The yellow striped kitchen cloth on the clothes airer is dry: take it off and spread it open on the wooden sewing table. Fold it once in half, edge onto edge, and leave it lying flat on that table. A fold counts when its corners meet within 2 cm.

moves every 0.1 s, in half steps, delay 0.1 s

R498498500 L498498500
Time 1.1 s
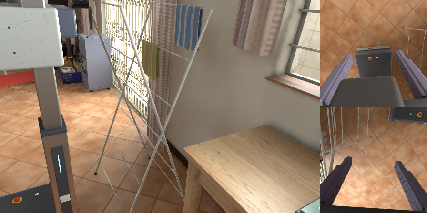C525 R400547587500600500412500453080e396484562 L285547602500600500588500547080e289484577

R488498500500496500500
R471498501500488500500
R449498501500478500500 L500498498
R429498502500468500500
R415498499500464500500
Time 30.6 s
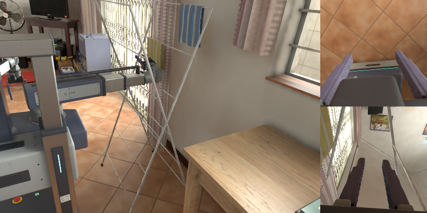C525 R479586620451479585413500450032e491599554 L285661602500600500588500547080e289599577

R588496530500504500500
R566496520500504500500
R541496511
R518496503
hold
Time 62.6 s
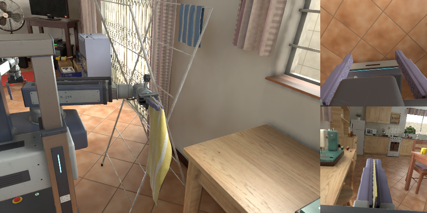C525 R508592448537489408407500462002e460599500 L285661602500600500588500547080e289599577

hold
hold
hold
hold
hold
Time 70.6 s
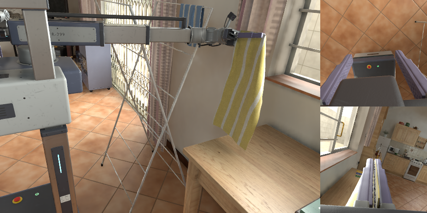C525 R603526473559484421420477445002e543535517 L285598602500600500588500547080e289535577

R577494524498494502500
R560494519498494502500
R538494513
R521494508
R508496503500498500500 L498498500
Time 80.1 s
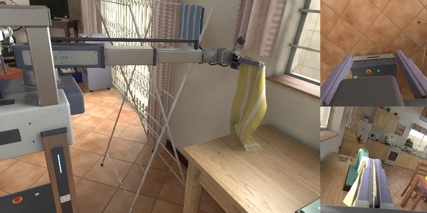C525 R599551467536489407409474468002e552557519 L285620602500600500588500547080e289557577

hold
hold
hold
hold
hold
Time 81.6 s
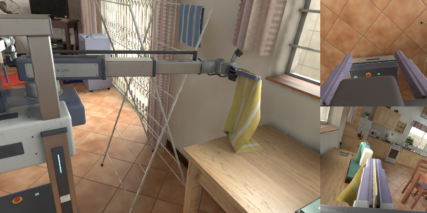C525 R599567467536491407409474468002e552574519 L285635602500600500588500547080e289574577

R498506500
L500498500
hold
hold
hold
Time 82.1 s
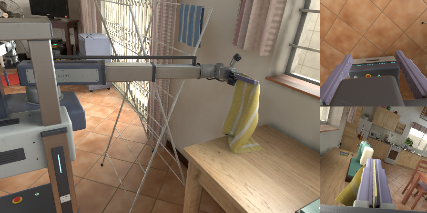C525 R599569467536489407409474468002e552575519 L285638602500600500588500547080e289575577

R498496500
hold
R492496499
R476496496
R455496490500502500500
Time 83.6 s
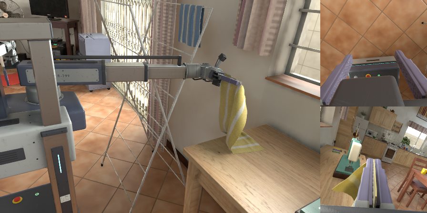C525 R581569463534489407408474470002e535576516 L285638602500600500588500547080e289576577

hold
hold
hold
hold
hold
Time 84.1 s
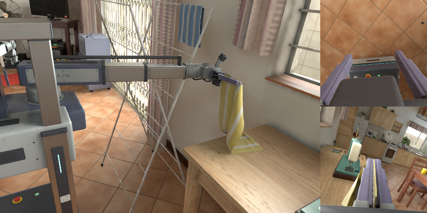C525 R581569463534489407408474470002e535576516 L285638602500600500588500547080e289576577

hold
hold
hold
hold
hold
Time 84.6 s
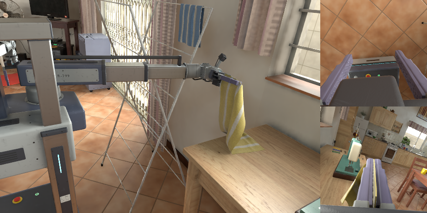C525 R581569463534489407408474470002e535576516 L285638602500600500588500547080e289576577

hold
hold
hold
hold
hold
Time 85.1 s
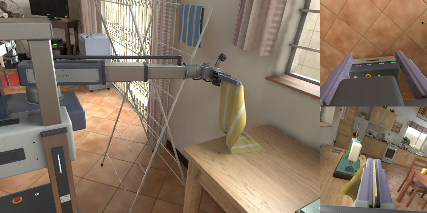C525 R581569463534489407408474470002e535576516 L285638602500600500588500547080e289576577

hold
hold
hold
hold
hold
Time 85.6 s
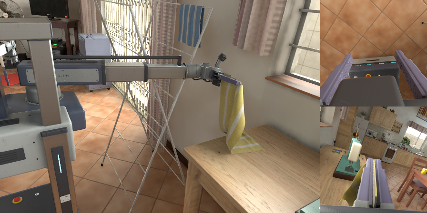C525 R581569463534489407408474470002e535576516 L285638602500600500588500547080e289576577

hold
hold
hold
hold
hold
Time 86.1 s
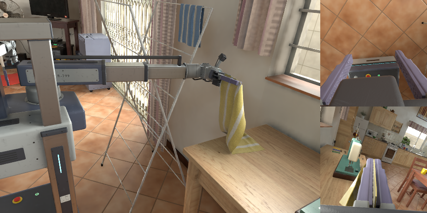C525 R581569463534489407408474470002e535576516 L285638602500600500588500547080e289576577

hold
hold
hold
hold
hold
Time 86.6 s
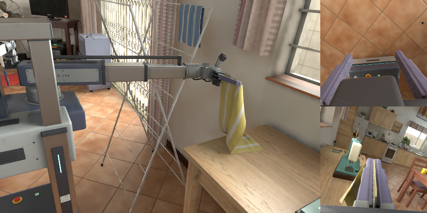C525 R581569463534489407408474470002e535576516 L285638602500600500588500547080e289576577

hold
hold
hold
hold
hold
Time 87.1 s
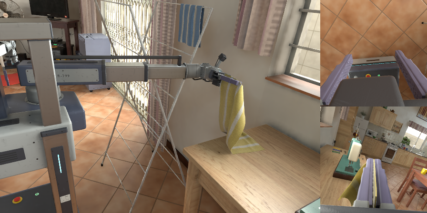C525 R581569463534489407408474470002e535576516 L285638602500600500588500547080e289576577

hold
hold
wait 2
R498500500 L498504500
R498514500e502516500 L498516500e500516500
R498532500e500534500 L498534500e500534500
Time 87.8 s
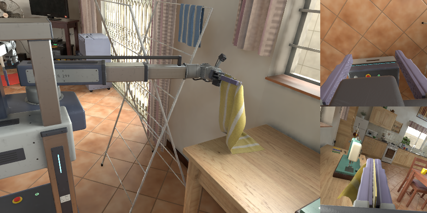C525 R581570463534489407408474470002e535577516 L285639602500600500588500547080e289577577

R498548500e500546500 L498550502e500546500
R498558500e500550500 L498562502e500550500
R498556500e500550500 L498562500e500550500
R498556500e500550502 L498562500e500550500
R498552500e500548500 L498560500e500548500
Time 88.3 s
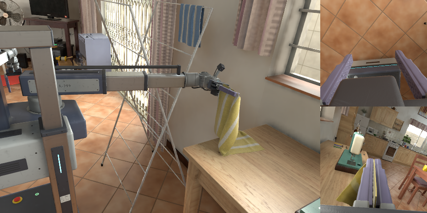C525 R581583463534491406409474469002e535589516 L285651602500600500588500547080e289589577

R498544500e500548500 L498554500e500548500
R498528502e500540500 L498540500e500540500
hold
hold
hold
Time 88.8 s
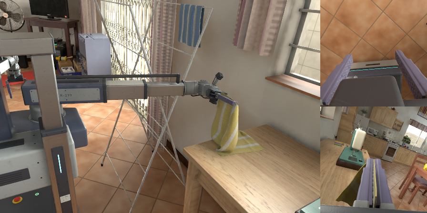C525 R581590463534489407408474470002e535596516 L285659602500600500588500547080e289596577

hold
hold
hold
hold
R483496495503500492500
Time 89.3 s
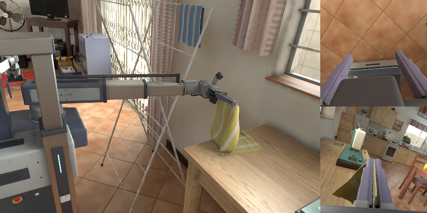C525 R581590463534489407408474470002e535596516 L285659602500600500588500547080e289596577

R467498492507500483500
R445500488511498473500
R431502486514498466500
R422502482517498460500
R426502483517498460500
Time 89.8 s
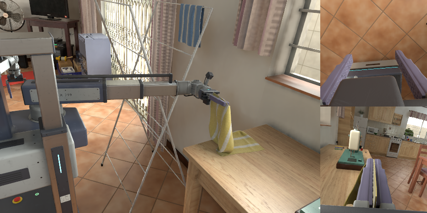C525 R569591460533491406406498467002e523596513 L285659602500600500588500547080e289596577

R437502487514500468500
R453500490510500477500
R474498496506500487500
hold
R498496500
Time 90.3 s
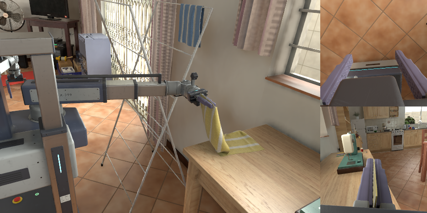C525 R559592458532492406407517467002e514596511 L285659602500600500588500547080e289596577

hold
R498496500500500500500
hold
hold
hold
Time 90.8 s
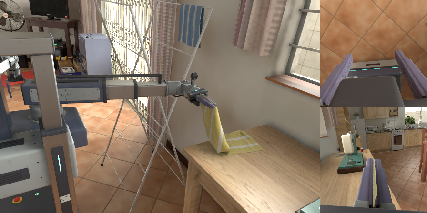C525 R559592458532492406407517467002e514596511 L285659602500600500588500547080e289596577

hold
R498502500 L498504500
R498514500e500518500 L498516500e500518500
R498532500e500534500 L498534500e500534500
R498546500e500546500 L500548500e500546500
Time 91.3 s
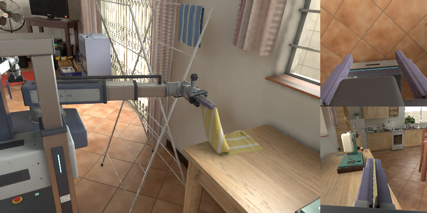C525 R559595458532492406407517467002e514599511 L285662602500600500588500547080e289599577

R498550500e500550500 L500552500e500550500
R496542499e498546500 L500546500e500546500
R496526499e498532500 L498530500e500532500
hold
hold
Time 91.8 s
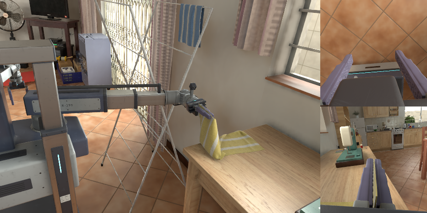C525 R559604458532492406407517467002e514609511 L285671602500600500588500547080e289609577

hold
hold
R500498500500500502500
R509498506498500510500
R523502510494502521500
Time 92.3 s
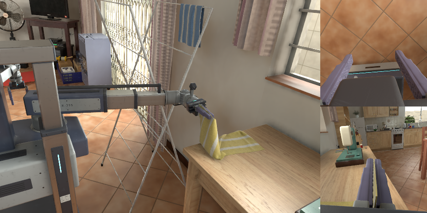C525 R560604458532492406407515467002e515608512 L285671602500600500588500547080e289608577

R538504517492502535500
R549506521490504547500
R557508524487504553500
R559508524486502554500
R557508524486502554500
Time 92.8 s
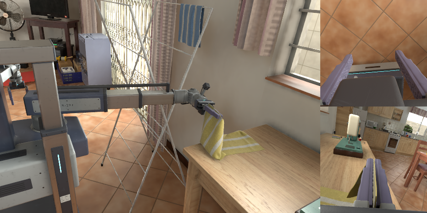C525 R572606463532496405408476470002e527608517 L285671602500600500588500547080e289608577

R554508526486500554500
R556508526486500556500
R554508526489500553500
R545506520490500545500
R532504516492500533500
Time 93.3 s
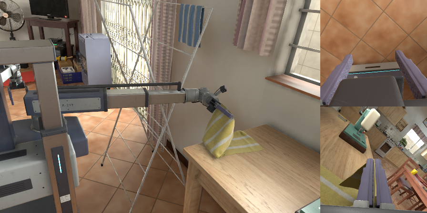C525 R585609469532500405428435475002e541608522 L285671602500600500588500547080e289608577

R515500507497500518500
R506498503499500506500
hold
hold
hold
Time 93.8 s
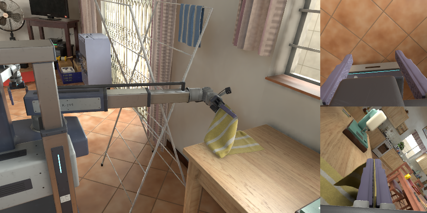C525 R588609470532501405433429476002e543608523 L285671602500600500588500547080e289608577

hold
hold
hold
hold
L498500500
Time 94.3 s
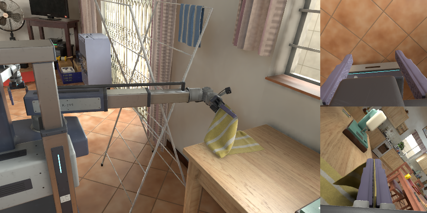C525 R588609470532501405433430476002e543608523 L285671602500600500588500547080e289608577

R498506500e500510500 L498510500e500510500
R498522500e500526500 L498526500e500526500
R498540500e500542500 L500544500e500542500
R498550500e500548500 L500552500e500548500
R498550500e500550500 L500554500e500550500
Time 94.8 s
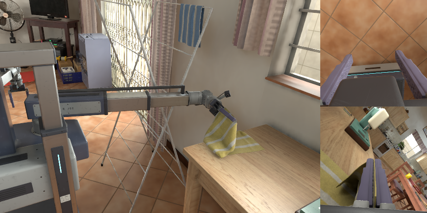C525 R588616470533501405433430476002e543615523 L285678602500600500588500547080e289615577

R498542500e500548500 L498546500e500548500
R498526502e500532500 L498530500e500532500
hold
R498496500
hold
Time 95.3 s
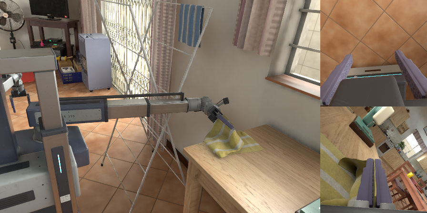C525 R588623470532501405433430476002e543622523 L285684602500600500588500547080e289622577

hold
hold
hold
R507500507498500512500
R517504517496500526500
R532508528493500541500
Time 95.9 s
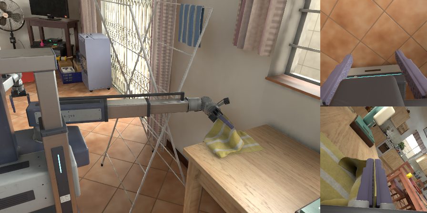C525 R589623472532502405439424478002e545622524 L285684602500600500588500547080e289622577

R539512533491498551500
R544514538490496557500
R542514538490496557500
R535512533492496547500
R526508525494498535500
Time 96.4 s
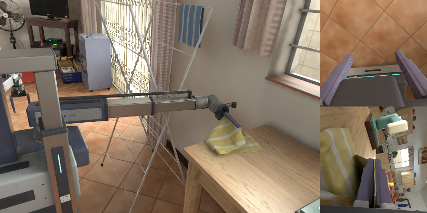C525 R599627480532508406478404484002e555622532 L285684602500600500588500547080e289622577

R514502513497498520500
hold
hold
hold
R498496500
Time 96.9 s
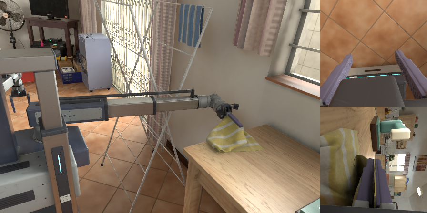C525 R601628482532509406487402486002e557622534 L285684602500600500588500547080e289622577

hold
R498500500 L498504500
R498512500e500516500 L498516500e500516500
R498526500e500530500 L498530500e500530500
R498530500e502534500 L500534500e500534500
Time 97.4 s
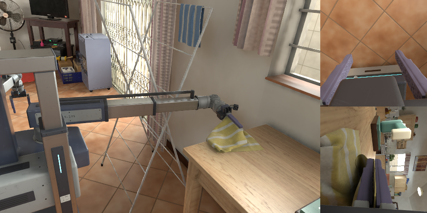C525 R601631482532509406486402486002e557625534 L285687602500600500588500547080e289625577

R498520500e502524500 L500524502e502524500
hold
hold
hold
hold
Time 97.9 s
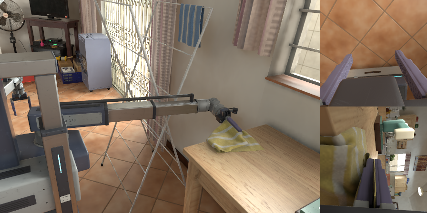C525 R601634482532509406486402486002e557628533 L285690602500600500588500547080e289628577

R500496502500500502500
R505502505500500510500
R511510508500498520500
R515514509499496526500
R513512508500496524500
R509506506501498516500
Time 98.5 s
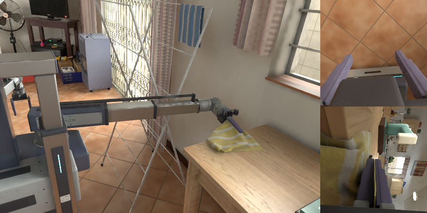C525 R604637483532514406502401486002e560628535 L285690602500600500588500547080e289628577

hold
hold
R498496500500500500500
hold
hold
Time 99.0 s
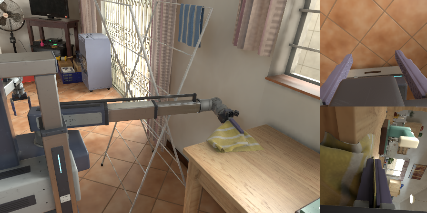C525 R605637484532515406505401486002e560628535 L285690602500600500588500547080e289628577

hold
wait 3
R498502500504500501500
R498508500506500501500
hold
R498500500
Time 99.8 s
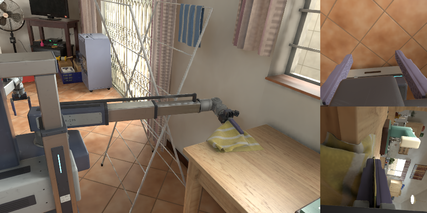C525 R605639484532517407505401484002e560628535 L285690602500600500588500547080e289628577

R498500500
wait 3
R506500499502498502500
R517500497502494502500
R531500497502490500500
R539500497502486500500
R545500498502484500500
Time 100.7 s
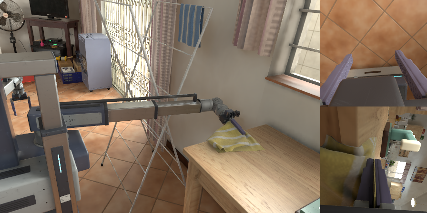C525 R609639483536517408506401484002e562628533 L285690602500600500588500547080e289628577

R545500498502484500500
R545500500502484500500
R545500500502484500500
R547500500502484500500
R546500502502484500500
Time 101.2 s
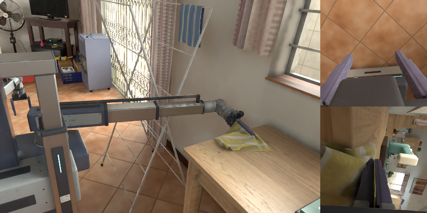C525 R619639483547517413508401485002e566628530 L285690602500600500588500547080e289628577

R546500502502482500500
R546500504502482500500
R546500504502482502500
R544500506502484502500
R536500504502486500500
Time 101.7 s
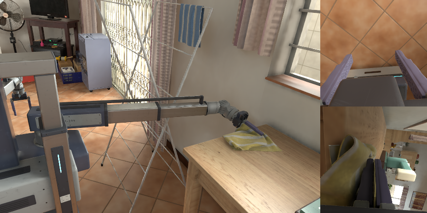C525 R630639484558517421510401486002e570628527 L285690602500600500588500547080e289628577

R528500503502488500500
R516500503
hold
hold
hold
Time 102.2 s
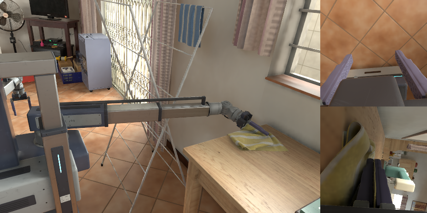C525 R635639484563517424511401487002e571628526 L285690602500600500588500547080e289628577

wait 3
R502498500 L498498500
R502488500e502490500 L498488500e500490498
R500472500e502472500 L498472500e500472498
R498454500e500458500 L500456500e500458498
R498448500e500452500 L498452500e500452498
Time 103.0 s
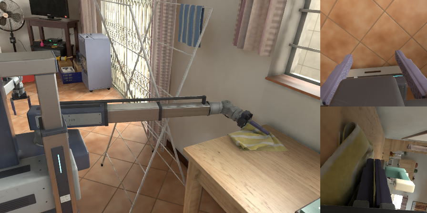C525 R635636484563517425511402487002e571623526 L285687602500600500588500547080e289623577

R498454500e502460500 L500458500e500460500
R498472500e500476500 L498476500e500476500
hold
hold
hold
